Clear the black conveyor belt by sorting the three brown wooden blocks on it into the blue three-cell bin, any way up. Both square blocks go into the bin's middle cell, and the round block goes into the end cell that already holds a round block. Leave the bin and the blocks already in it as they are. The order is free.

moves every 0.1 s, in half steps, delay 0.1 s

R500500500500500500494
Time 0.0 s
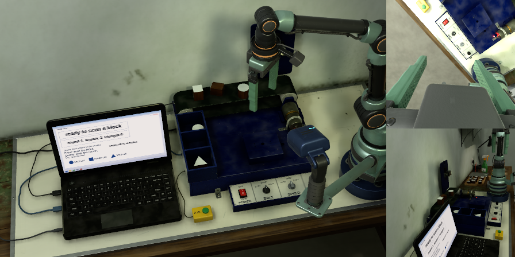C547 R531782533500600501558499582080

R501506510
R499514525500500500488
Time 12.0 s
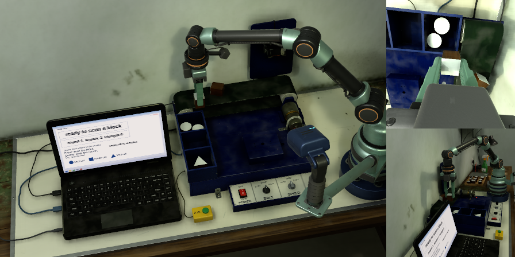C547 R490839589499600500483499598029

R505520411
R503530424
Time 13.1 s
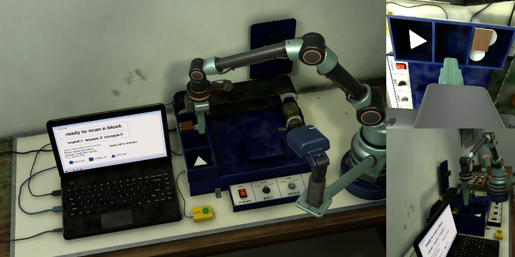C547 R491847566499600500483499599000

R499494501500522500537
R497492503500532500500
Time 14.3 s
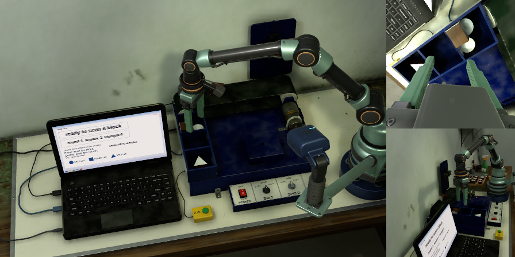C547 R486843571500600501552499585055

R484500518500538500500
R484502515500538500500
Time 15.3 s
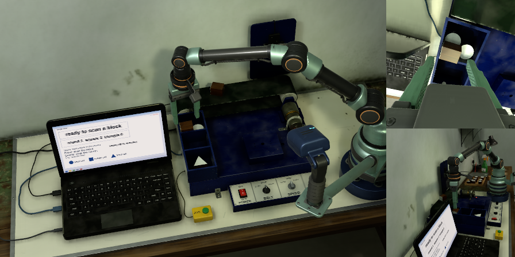C547 R480846577500600501596499528055

R499504501500526500500
R499502501500516500500
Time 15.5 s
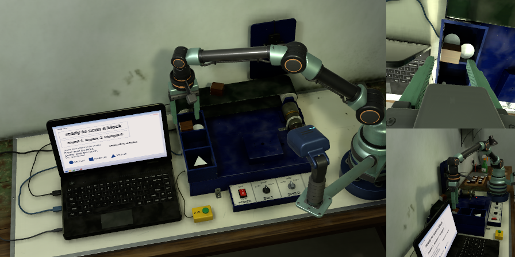C547 R480846577501600501598499521055

hold
hold
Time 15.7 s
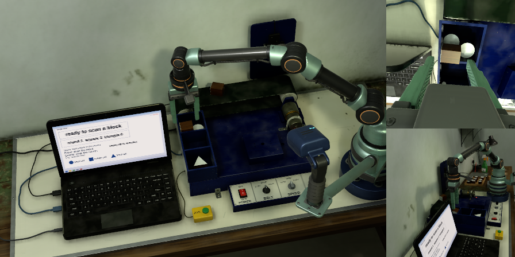C547 R480846577501600501599499516055

hold
R500512500
R500522500
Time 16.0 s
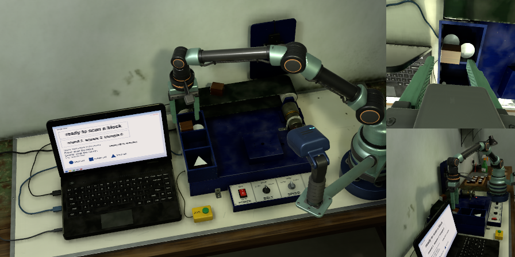C547 R480847577501600501599499516055

R500532500
R501532501
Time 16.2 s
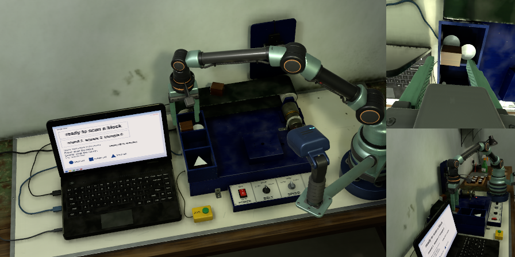C547 R480849577501600501599499516055

R500526503
R500518500500500500460
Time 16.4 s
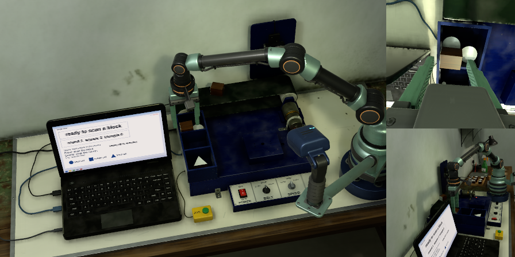C547 R480853577501600501599499516055

R500510500500500500460
R500504500500500500460
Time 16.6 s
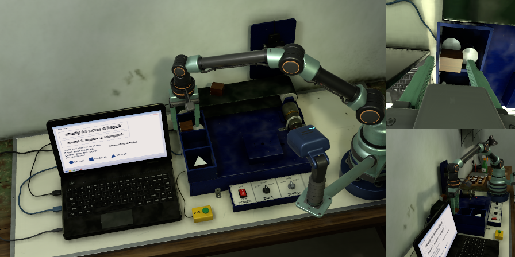C547 R480854577501600501599499516038

R500502500500500500463
hold
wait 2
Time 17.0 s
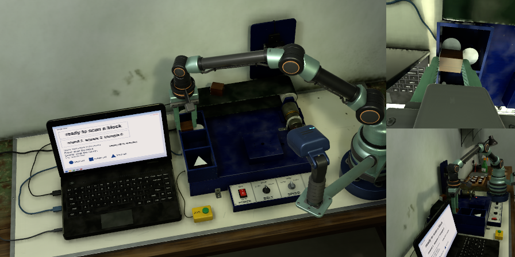C547 R480854577501600501599499516037

hold
R500484500
R501464499
R503440497
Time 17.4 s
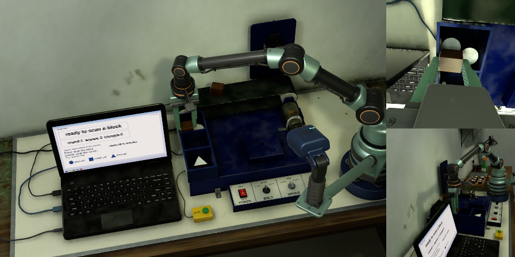C547 R480852577501600501599499516037

R506428492
R512436481
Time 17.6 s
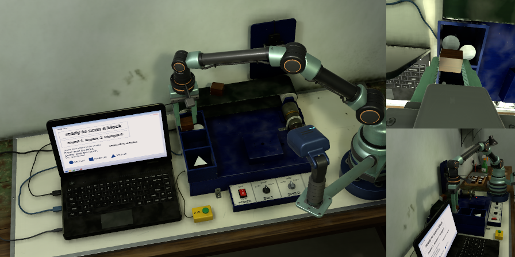C547 R480846577500600501599499516037

R519460471
R522498465
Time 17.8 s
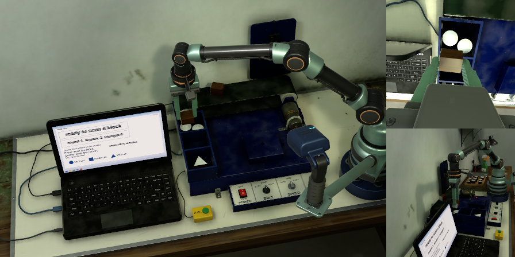C547 R481840575500600501599500516037

R522528465
R518540475
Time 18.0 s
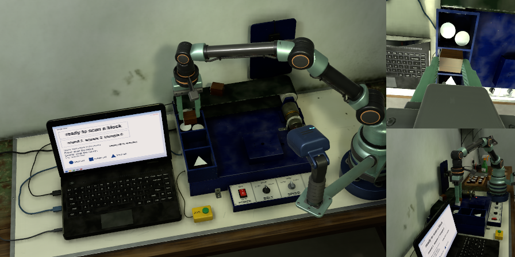C547 R484840571501600501599499516037

R509536486
R503522494
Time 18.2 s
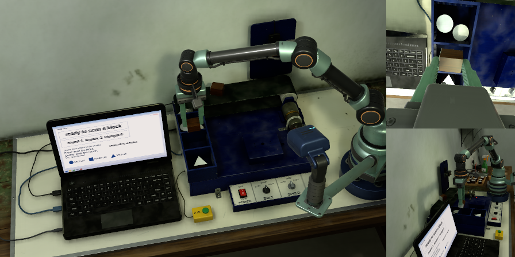C547 R486845569501600501599499516037

hold
hold
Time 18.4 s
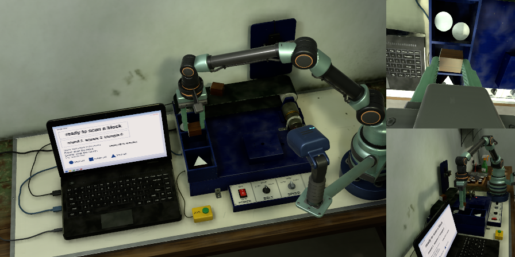C547 R486847568501600501599499516037

hold
R497508500
R497520500
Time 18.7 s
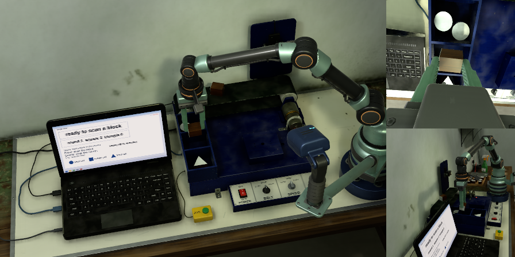C547 R486847568501600501599499516037

R499536501
R500546500
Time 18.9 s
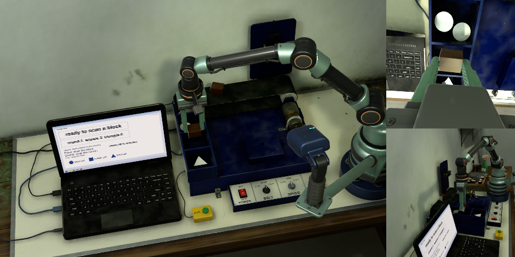C547 R485849568501600501599499516037

R500550500
R500546500
